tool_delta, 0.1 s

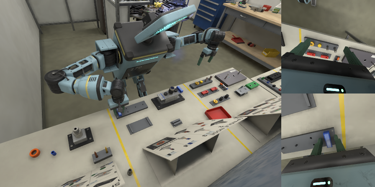R -77 705 487, 0 100 0, -89 0 -45, 38. L 552 573 905, -1 100 -1, 88 1 48, 110. Base. Camera 734, 6 73 68, 100 -8 0

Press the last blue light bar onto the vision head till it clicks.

R500500500500500500462 B500500500
